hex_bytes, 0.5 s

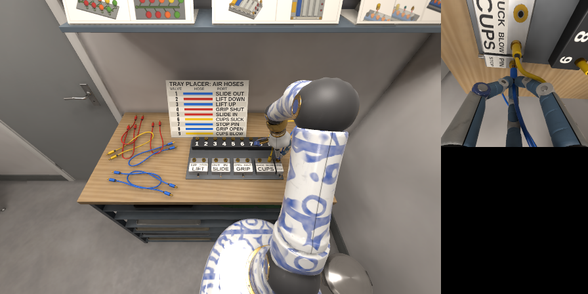R 274 634 496, 33 94 4, 38 -17 91, 4, tips 0 -11 148, 9 4 148, -9 3 148. Base. Head 0 50. Camera 734, 0 77 64, 100 0 0

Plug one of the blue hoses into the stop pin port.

8267D0882800800800FFF8007B68058198618197EA842802800800800800800
